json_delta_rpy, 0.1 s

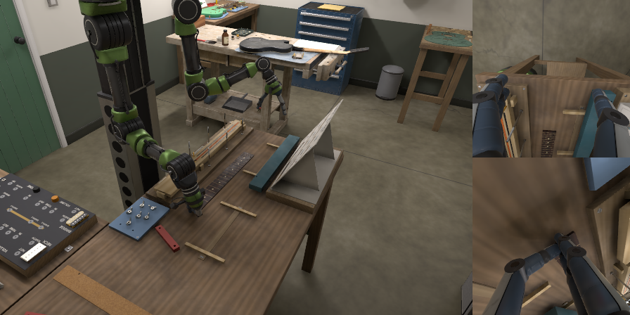R 433 -282 882, -22 31 -92, -85 40 34, 0, tips 0 5 138, 12 13 156, -12 16 157. L 417 458 987, 0 0 -100, 100 -3 0, 126, tips 0 75 145, 12 -74 147, -12 -74 147. Base. Camera 1011 -1041 1787, -39 72 -57, 88 48 2

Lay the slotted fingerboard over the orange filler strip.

{"right": {"position": {"x": -0.8, "y": 0.4, "z": -1.3}}}
